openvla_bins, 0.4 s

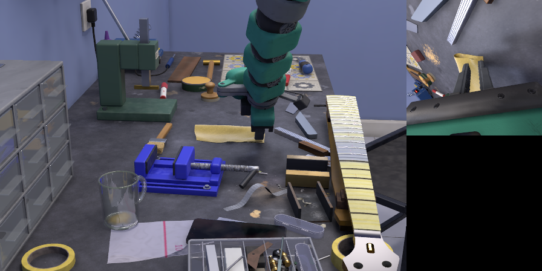R 127 -12 1390, 2 56 83, -2 83 -56, 17. Camera 527, -1 -93 -37

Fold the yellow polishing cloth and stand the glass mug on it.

129 111 110 128 128 128 76
